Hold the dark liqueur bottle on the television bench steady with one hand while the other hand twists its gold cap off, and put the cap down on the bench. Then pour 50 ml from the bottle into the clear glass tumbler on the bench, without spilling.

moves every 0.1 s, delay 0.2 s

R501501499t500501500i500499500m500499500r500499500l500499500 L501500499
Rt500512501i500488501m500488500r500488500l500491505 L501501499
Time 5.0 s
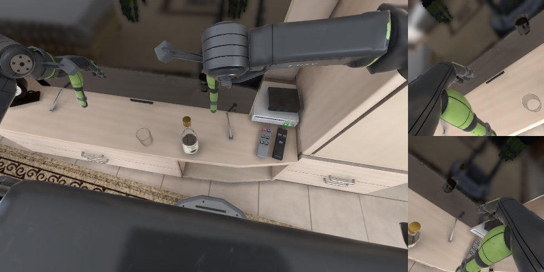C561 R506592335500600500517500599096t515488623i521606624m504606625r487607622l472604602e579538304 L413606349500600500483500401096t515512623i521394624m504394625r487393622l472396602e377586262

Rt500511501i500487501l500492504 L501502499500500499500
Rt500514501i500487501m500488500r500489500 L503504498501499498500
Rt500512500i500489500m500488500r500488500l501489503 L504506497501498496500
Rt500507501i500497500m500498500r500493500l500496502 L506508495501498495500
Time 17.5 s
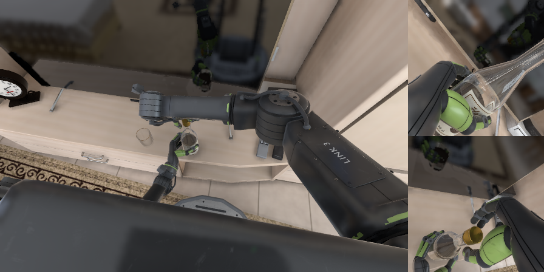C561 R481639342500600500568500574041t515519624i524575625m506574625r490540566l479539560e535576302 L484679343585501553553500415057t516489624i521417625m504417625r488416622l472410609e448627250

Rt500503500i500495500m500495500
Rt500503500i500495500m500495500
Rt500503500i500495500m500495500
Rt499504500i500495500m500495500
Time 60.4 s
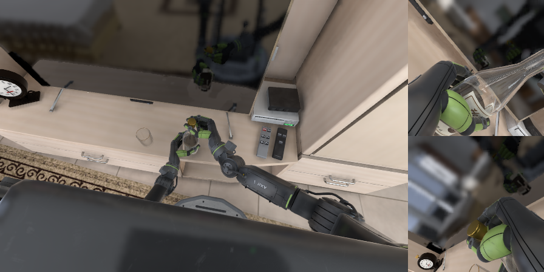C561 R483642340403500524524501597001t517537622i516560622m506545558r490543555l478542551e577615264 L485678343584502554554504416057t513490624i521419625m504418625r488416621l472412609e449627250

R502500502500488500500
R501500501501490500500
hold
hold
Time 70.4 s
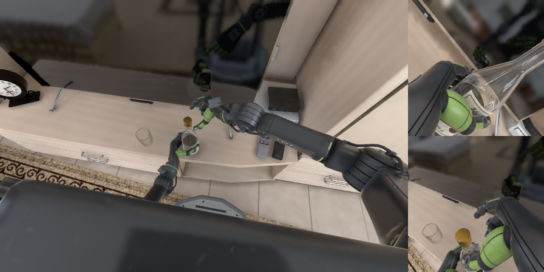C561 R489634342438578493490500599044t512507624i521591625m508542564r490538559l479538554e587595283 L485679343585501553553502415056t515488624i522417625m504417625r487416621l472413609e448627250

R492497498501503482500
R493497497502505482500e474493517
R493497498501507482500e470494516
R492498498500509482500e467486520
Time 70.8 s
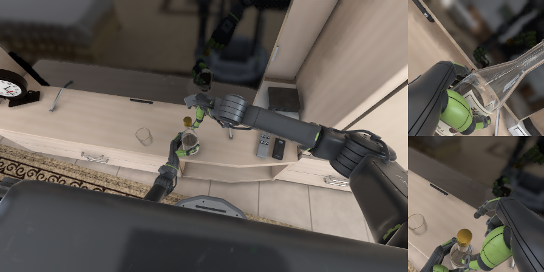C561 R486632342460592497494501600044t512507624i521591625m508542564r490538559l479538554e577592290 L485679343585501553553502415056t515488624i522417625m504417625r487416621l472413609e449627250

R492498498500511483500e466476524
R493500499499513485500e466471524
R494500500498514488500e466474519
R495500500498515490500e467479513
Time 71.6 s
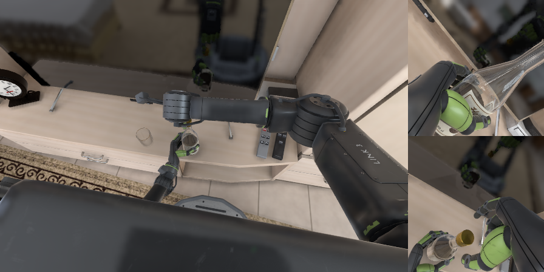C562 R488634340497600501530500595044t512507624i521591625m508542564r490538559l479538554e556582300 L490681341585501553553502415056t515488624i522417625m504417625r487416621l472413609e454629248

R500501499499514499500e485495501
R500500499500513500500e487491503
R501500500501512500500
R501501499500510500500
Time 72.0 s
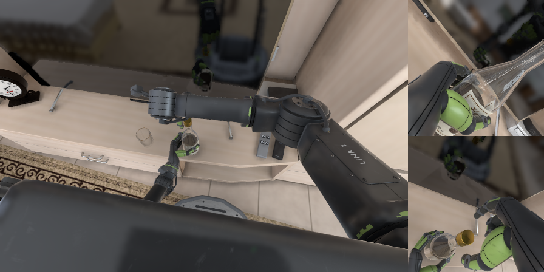C562 R488634340500600500550500587044t512507624i521591625m508542564r490538559l479538554e549580300 L490681341585501553553502415056t515488624i522417625m504417625r487416621l472413609e454629248

R500501499500508500500
R500500499500506500500
R500500499500504500500
R501501500500503500500e497494502
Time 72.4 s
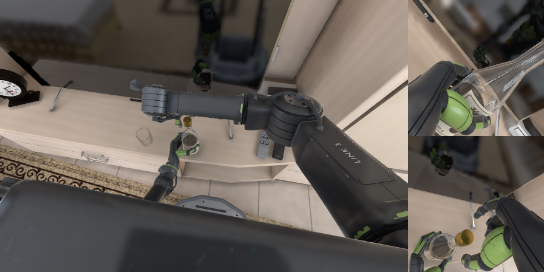C561 R482632341500600500562500579044t512507624i521591625m508542564r490538559l479538554e541578302 L485679343585501553553502415056t515488624i522417625m504417625r487416621l472413609e449627249

hold
hold
hold
hold
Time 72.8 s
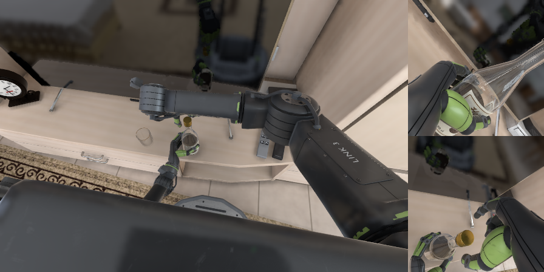C561 R483632342500600500564500576044t512507624i521591625m508542564r490538559l479538554e540577302 L485679343585501553553502415056t515488624i522417625m504417625r487416621l472413609e449627249

R501500499
hold
R501500499
R501500499
hold
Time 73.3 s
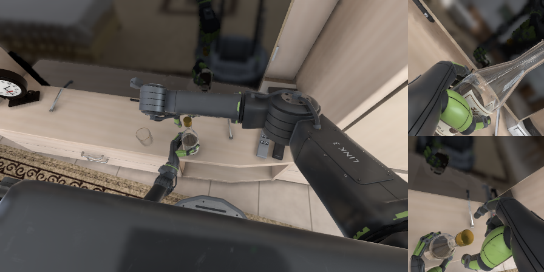C561 R483631341500600500564500577044t512507624i521591625m508542564r490538559l479538554e540577302 L485679343585501553553502415056t515488624i522417625m504417625r487416621l472413609e449627249

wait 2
Rt500498500i500502500m499499504
Rt501492501i501507501m498497522r500500501
Rt502485500i502509500m497524552l500500501
Rt502484499i502509499m499558555r500502505l500501503
Rt502489498i502508498m501559536r500501504l500500503
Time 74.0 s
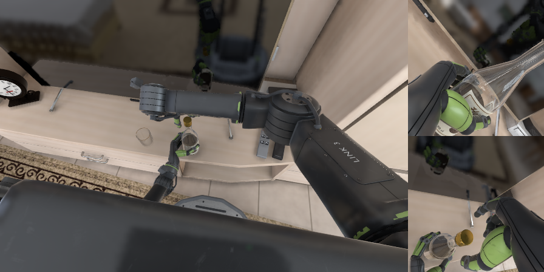C561 R483631341500600500564500577055t513499625i522598626m506540590r490538560l479538555e540577302 L485679343585501553553502415056t515488624i522417625m504417625r487416621l472413609e449627249

Ri501506499m502544510
Rm501519500r500501502l500500502
Rt500499500
hold
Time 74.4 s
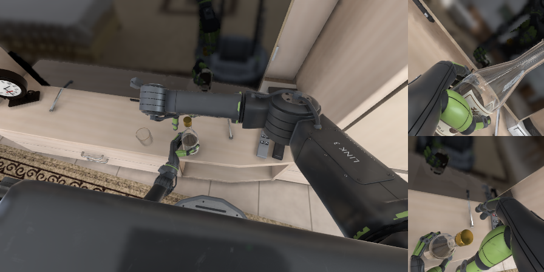C561 R483631341500600500564500577096t515489623i524606624m506604626r490539564l479538558e540577302 L485679343585501553553502415056t515488624i522417625m504417625r487416621l472413609e449627249

Rr500501501l500501501
Rt500513501i500492501m500492500
Rt500512501i500488501m500488500
R500502500t500513501i500487501m500488500
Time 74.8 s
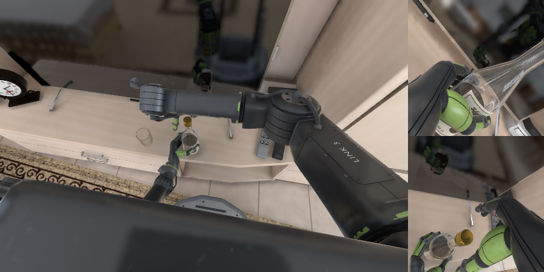C561 R483631341500600500564500577096t515491624i524604625m506605625r490540566l478539559e540577302 L485679343585501553553502415056t515488624i522417625m504417625r487416621l472413609e449627249

R500504500t500512500i500489500m500488500
R500506499t500513500i500489500m500488500
R500506499t500512500i500490500m500488500
R500507499t500511500i500489500m500488500
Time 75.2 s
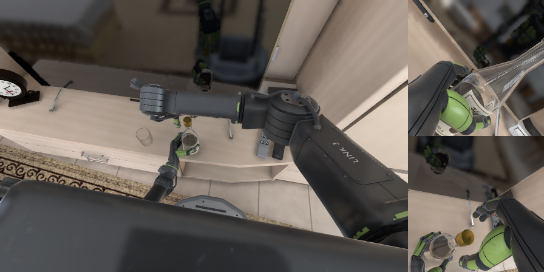C561 R483633341500600500564500577065t515508625i524587626m506588625r490540566l478539560e540577302 L485679343585501553553502415056t515488624i522417625m504417625r487416621l472413609e449627249

R501507499t500501500i500499500m500499500
R501507499t501516497i499492499m500493498r500500498l501500498
R501507500t500502500i500495500m500496500r499500500l501500500
R500507499t500502500i500495500
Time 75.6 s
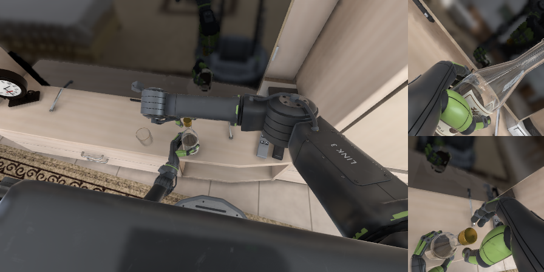C561 R483635341500600500564500577047t515518624i524579626m506579625r490540566l479539559e540578301 L485679343585501553553502415056t515488624i522417625m504417625r487416621l472413609e449627249

R500507499t500509498i500494499m500495499r500500501l500500501
R500507500t500498500i501500500m500499500
R501506500i500501500
R501505500t500492501
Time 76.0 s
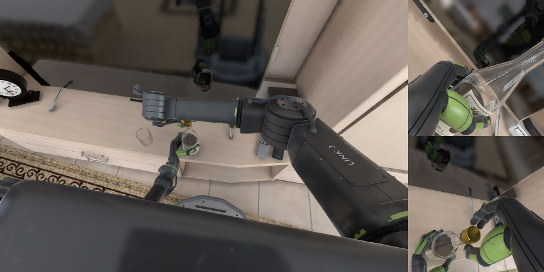C561 R482638341500600500564500577031t515526623i524571625m506573624r490540566l479539560e539579301 L485679343585501553553502415056t515488624i522417625m504417625r487416621l472413609e449627249

R501504500t500497501
R500503499
hold
hold
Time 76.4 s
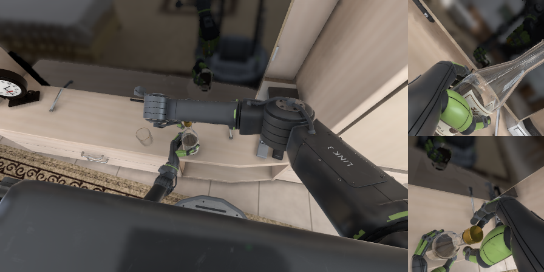C561 R483640341500600500564500577040t515519624i523574625m506574625r490540566l479539560e539580300 L485679343585501553553502415056t515488624i522417625m504417625r487416621l472413609e449627249

Rt500503500i500498500m500498500
Rt500506500i500495500m500495500
Rt500506500
Rt500505500i500495500m500495500
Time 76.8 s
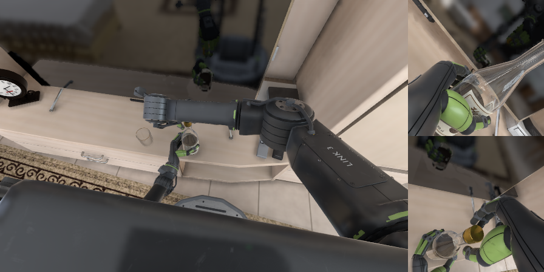C561 R482640341500600500564500577036t515522625i523572625m506572625r490540566l479539560e539580300 L485679343585501553553502415056t515488624i522417625m504417625r487416621l472413609e449627249

Rt500505500i500495500m500495500
Rt500502499i500499500m500499500
Rt501508498i500497499m500498499r500500499l500500499
Rt501515496i499495498m500495498r500500497l500500497
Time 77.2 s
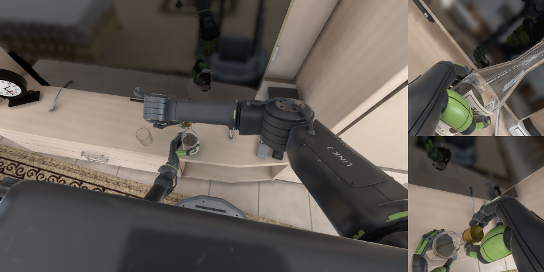C561 R482640341500600500564500577027t515525625i524568626m506567625r490540566l479539560e539580300 L485679343585501553553502415056t515488624i522417625m504417625r487416621l472413609e449627249

Rt501517495i499492498m500493497l501500497
Ri499491498m500492497r500500497
Rr500500497l501501497
hold
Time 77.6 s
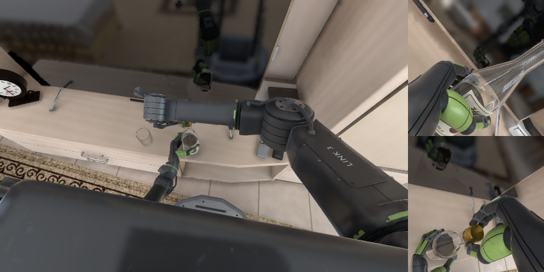C562 R488642340500600500564500577025t515528624i524568625m506567625r490540563l479539557e544582299 L490681341585501553553502415056t515488624i522417625m504417625r487416621l472413609e454629248

Rr500500497l500500498
Rr500500497l500500498
R501500500500498500500
R501500500500495500500
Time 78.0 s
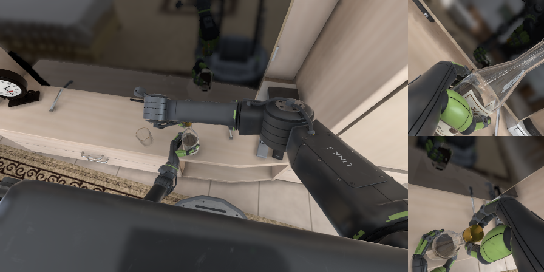C562 R488642340500600500564500577025t515528624i524568625m506567625r491540559l479540554e544582299 L490681341585501553553501415056t515488624i522417625m504417625r487416621l472413609e454629248

R501500499500490500500t502515496r499501498l500501498
R500500499500485500500
R500500500500483500500
R501500500500482500500r500502499l500501499e518499502
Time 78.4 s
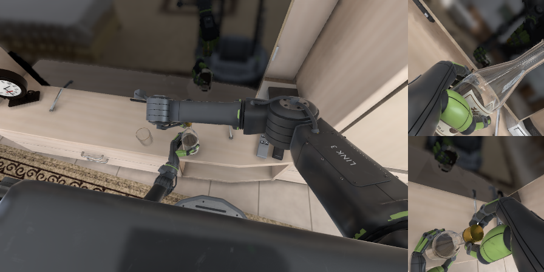C561 R483640341500600500553500585025t516528624i524568625m506566625r490541557l479541552e543579301 L485679343585501553553502415056t515488624i522417625m504417625r487416621l472413609e449627249

R501500499500482500500e519506499
R500500499500482501500
R500500499500482501500
R500500500500482500500
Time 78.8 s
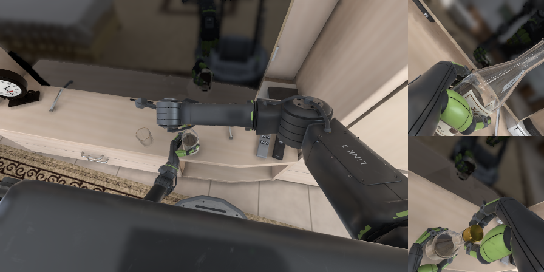C562 R488642339500600500529500596025t516528624i524568625m506566625r490542556l478542551e555582300 L490681341585501553553502415056t515488624i522417625m504417625r487416621l472413609e454629248

R500500499500482500500
R501500499500482500500
R501500500500482501500t499516496r500501500
R500500499500483501500
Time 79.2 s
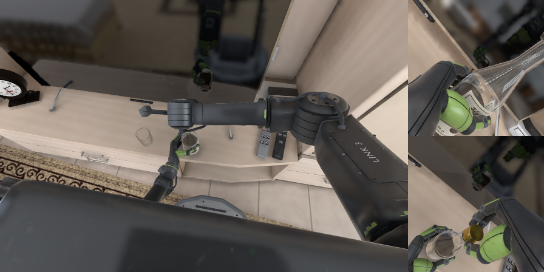C562 R488642339500600500502500600025t516528624i524568625m506566625r490542556l478542551e562579301 L490681341585501553553502415056t515488624i522417625m504417625r487416621l472413609e454629248

R500500499500486500500
R501500500500490500500
R501500500500494500500
hold
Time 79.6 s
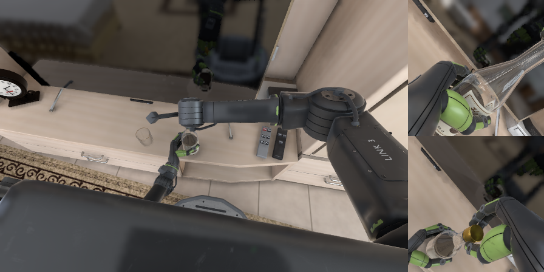C562 R488642340500600500482500598025t515528624i524568625m506566625r490543556l478542551e566577302 L490681341585501553553502415056t515488624i522417625m504417625r487416621l472413609e454629248

hold
Re500493502
R500500499e497481506 Lt505446480i499531493r500508500l501505501
Re493469510
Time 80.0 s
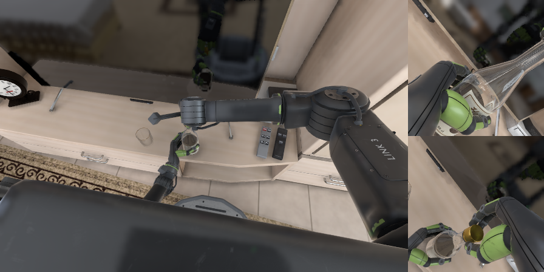C562 R488642339500600500480500598025t515528624i524568625m506566625r490543556l478542551e567576302 L490681341585501553553502415056t515488624i522417625m504417625r487416621l472413609e454629248

Re491466510
Re489467508
Re489467506
R501500500500498500500e491475504
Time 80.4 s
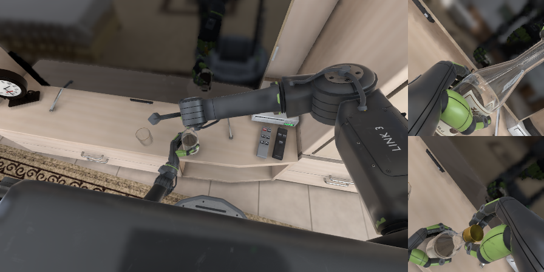C562 R488642339500600500480500598024t515528624i524568625m506566625r490543556l478542551e563564305 L490681341585501553553502415056t515488624i521417625m504417625r487416622l473413609e454629248

R500501499500495500500e497485502
R500500499500491500500e504492501
R501500499500486500500 Le499500496
R501500499500483500500
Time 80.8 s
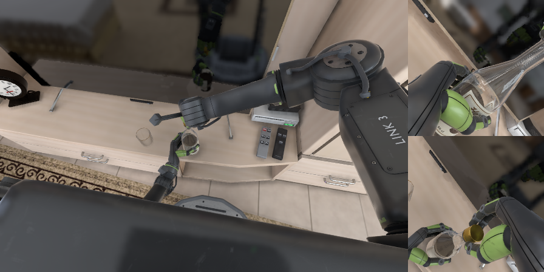C562 R488642339500600500473500596024t515528624i524568625m506566625r490543556l478542551e561557307 L490681341585501553553502415056t516488624i521417625m504417625r487416622l473413609e454630248

R501500500500482501500
R501501500500482501500
R501500500500482500500
R500500499500482500500
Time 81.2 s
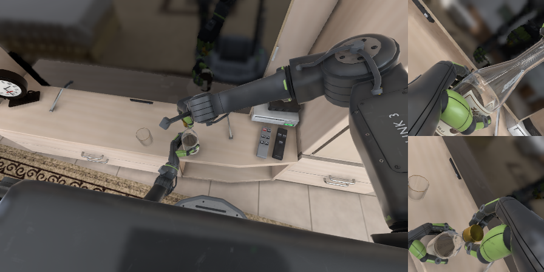C562 R488642340500600500449500586024t515528624i524568625m506566625r490543556l478542551e565555306 L490681341585501553553502415056t516488624i521417625m504417625r487416622l473413609e454629248

R500500499500482500500
R501500499500482500500
R500500499500482500500 Lt504446480l500504501
R500501499500482500500
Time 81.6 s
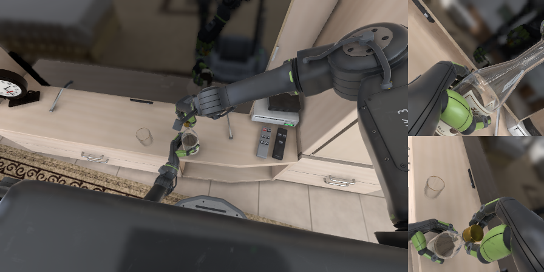C562 R488642340500600499428501569024t515528624i524568625m506567625r490543556l478542551e565550307 L490681341585501553553502415056t515488624i521417625m504417625r487416622l473413609e454629248

R500501498500482501500
R499499501501485502500e468469497
R499499501501489501500
R500500499500491500500e484487497
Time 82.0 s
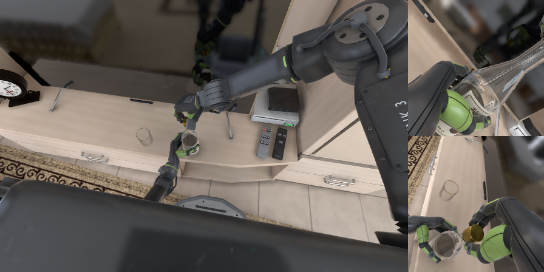C562 R488642340499600500413499549024t515528624i524568625m506567625r490543556l478542551e556540306 L490681341585501553553502415056t515488624i521417625m504417625r487416622l472413609e454629248

R501500498499492500500e497496499
R502500498499490499500
R502500498500487499500e503502501
R500500499500486500500
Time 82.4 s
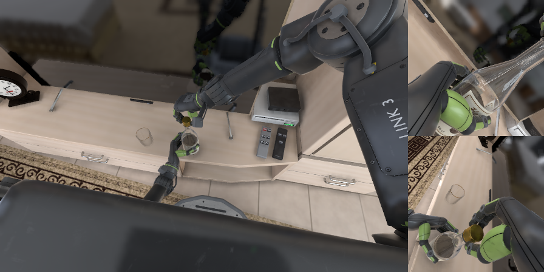C562 R488642340500600499407500537024t515528624i524568625m506567625r490543556l478542551e551538306 L490681341585501553553502415056t515488624i521417625m504417625r487416622l472413609e454629248

R501500499500489500500
R501501499500493500500
hold
R500500499
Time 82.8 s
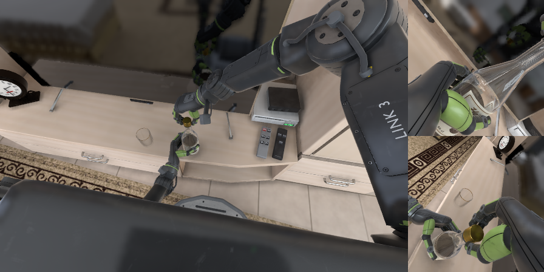C562 R488642339500600499402500522024t515528624i524568625m506567625r490543556l478542551e552540306 L490681341585501553553502415056t515488624i521417625m504417625r487416622l472413609e454629248

Rt502515495i498490497m500494498
hold
Rt501510498i499494499m500496499
Rt500503500i500499500m500499500
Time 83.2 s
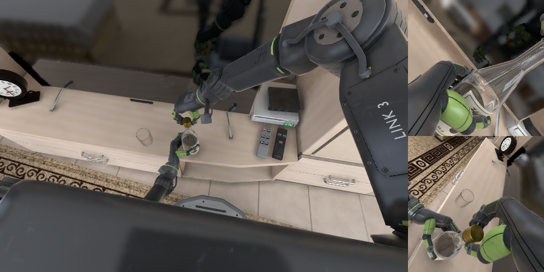C562 R488642340500600499402500521025t515528624i523568625m506567625r490543556l478542551e552540306 L490681341585501553553502415056t515488624i521417625m504417625r487416622l472413609e454629248

Rt500499500i501502500m500502500
Rt500497500i500504500m500504500
Rt500493500i500507500m500506500r500499501l500500501
Rt500489500i500509500m500510500r500498503l500499503
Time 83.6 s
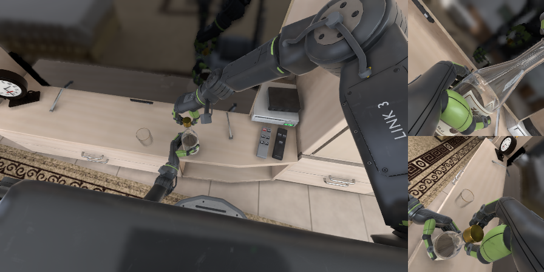C562 R488642340500600499402500521029t515526624i524570625m506569625r490543556l478542551e552540306 L490681341585501553553502415056t515488624i521417625m504417625r487416622l472413609e454629248

Rt500492500i500505500m500507500r500497504l501497504
Rm500503500r500498506l500499504
Rl500499502
Rr500499503l500500502
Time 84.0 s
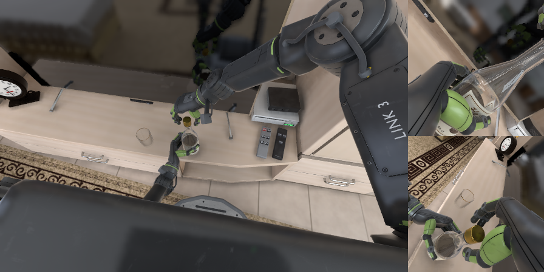C562 R488642339500600499402500521046t515516624i524577625m506578625r490540561l478539555e552540306 L490681341585501553553502415056t515488624i521417625m504417625r487416622l472413609e454629248

Rr500500502
R501501499501501500500r500500502l501500502
R501501499500504500500 Lt503446480r501508499l499503501
R500500499500507500500r500500502l500500502
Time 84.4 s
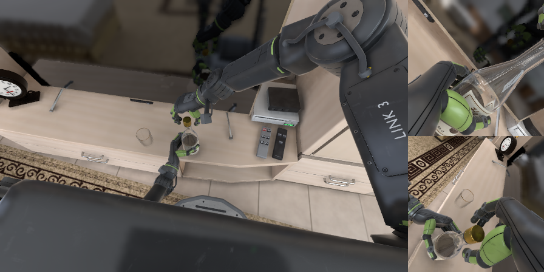C562 R488642339500600500402500522046t515516624i524577625m506577625r490540564l478539557e552540306 L490681341585501553553502415056t515488624i521417625m504417625r487416622l472413609e454629248

R500500500500511500500l500500502
R500500499500515500500
R501501499500517500500
R500501499501518500500
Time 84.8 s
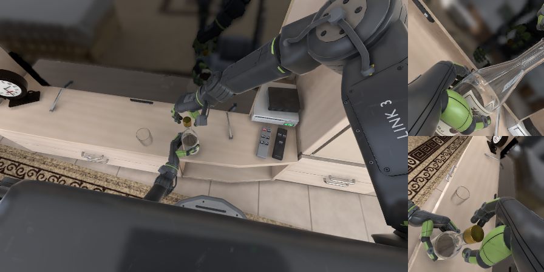C562 R488642340500600499407501537046t515516624i524577625m506577625r490540566l479539559e552538306 L490681341585501553553502415056t515488624i521417625m504417625r487416622l472413609e454629248

R500500499501519500500e502495499
R500500499500519500500
R501501499500519500500e510507502
R500501500500519500500e515514503
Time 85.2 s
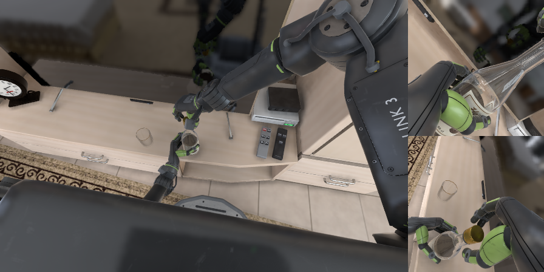C562 R488642339500600499421500561046t515516624i524577625m506577625r490540566l479539559e552537306 L490681341585501553553502415056t515488624i521417625m504417625r487416622l472413609e454629248

R501501499500519500500e519516502
R501501499500519500500e515521502
R500501499501519500500e514523501
R500501500501518500500e510525500
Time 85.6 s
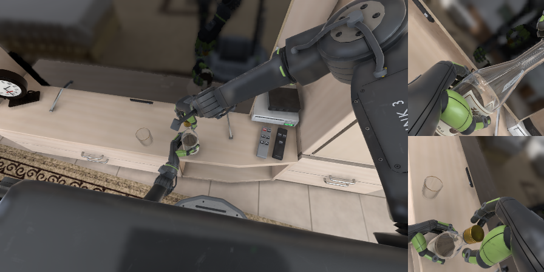C562 R488642339500600499442501581046t515516624i524577625m506577625r490540566l479539559e559545307 L490681341585501553553502415056t515488624i521417625m504417625r487416622l472413609e454629248

R500501499500518500500e509526499
R501500500500519500500e507528498 Ll501503501
R501501500500519500500e504528497
R500501500501519500500e500528496
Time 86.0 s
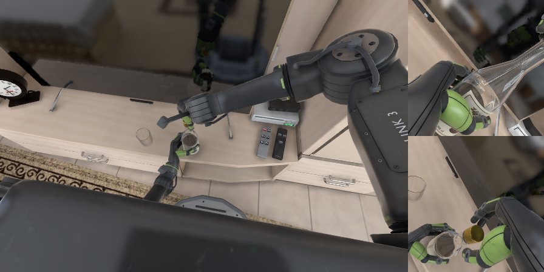C561 R482639341500600499466501594046t515516624i524577625m506577625r490540566l479539559e558555308 L485679343585501553553502415056t515488624i521417625m504417625r487416622l472412609e449627250

R500500499501519500500e497528495
R500501499500519500500e495529494 Lr500508499l500502501
R500501500500519500500e492529493
R500501500500519500500e490528492
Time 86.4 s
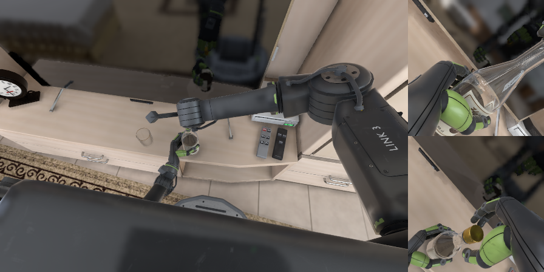C561 R482640341499600500494500600046t515516624i524577625m506577625r490540566l479539559e557568306 L485679343585501553553502415056t515488624i521417625m504417625r487416622l472412609e449627250

R500501499500519500500 Li499531494m501517496l500502501
R500501499500519500500
R500501500501519499500e483508496
R500501499501519499500
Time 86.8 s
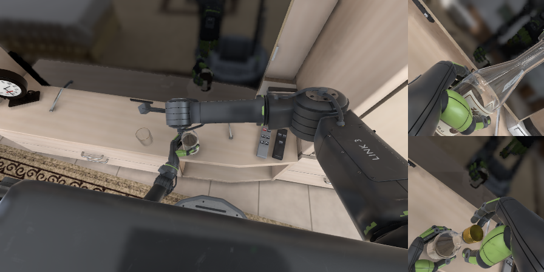C561 R482639341499600499522501597046t515516624i524577625m506577625r490540566l479539559e552576303 L485679343585501553553502415056t515488624i521417625m504417625r487416622l472410609e449627249

R500501499500519500500
R501500500500518500500
R501501499500517500500
R500500499500515500500
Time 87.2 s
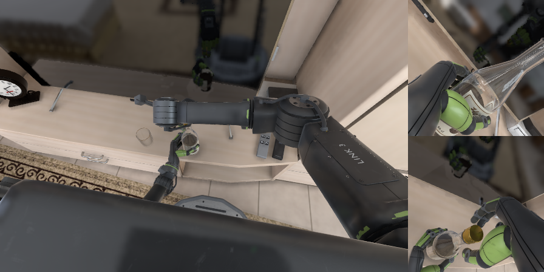C561 R483640341500600500549500587046t515516624i524577625m506577625r490540566l479539559e544579302 L485679343585501553553502415056t515488624i520417625m504417625r487416622l471410609e449627250

R500500500500511500500
R500501500500507500500
R500501499500504500500
R500501499500502500500 Ll502502501
